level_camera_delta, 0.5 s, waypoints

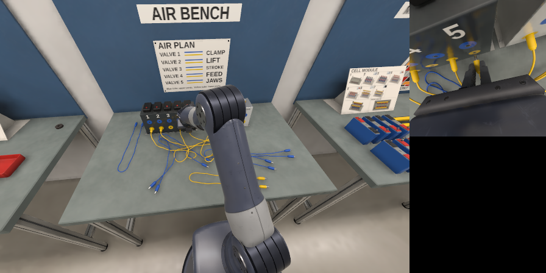R -91 600 636, -5 87 50, 99 0 11, 13. Base. Camera 657, 0 72 69, 100 0 0

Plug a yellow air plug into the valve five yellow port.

R500500504500500500488
